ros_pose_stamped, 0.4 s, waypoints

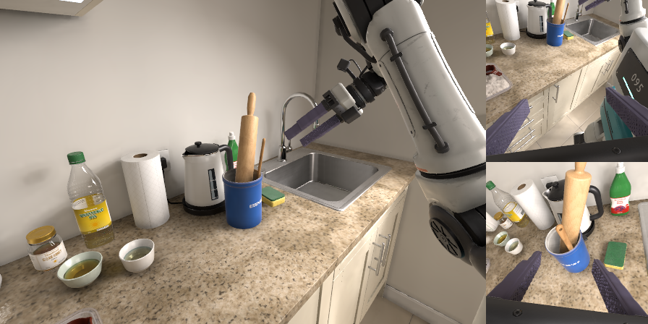R 207 -634 284, 73 -22 -64, -58 -69 -42, 85. L 315 86 315, -8 -84 -53, -96 -8 26, 128. Camera 338 19 464, 3 -93 -35, -100 -2 -4
right_pose: {position: {x: 0.2070, y: -0.6335, z: 0.2842}, orientation: {x: -0.820, y: 0.387, z: -0.418, w: 0.060}}
right_gripper: {position: 0.0851}
left_pose: {position: {x: 0.3146, y: 0.0859, z: 0.3149}, orientation: {x: 0.684, y: -0.547, z: 0.267, w: 0.403}}
left_gripper: {position: 0.1280}

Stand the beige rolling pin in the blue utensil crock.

right_pose: {position: {x: 0.1909, y: -0.6208, z: 0.2953}, orientation: {x: -0.815, y: 0.385, z: -0.428, w: 0.062}}
left_pose: {position: {x: 0.3141, y: 0.0859, z: 0.3152}, orientation: {x: 0.684, y: -0.547, z: 0.267, w: 0.403}}
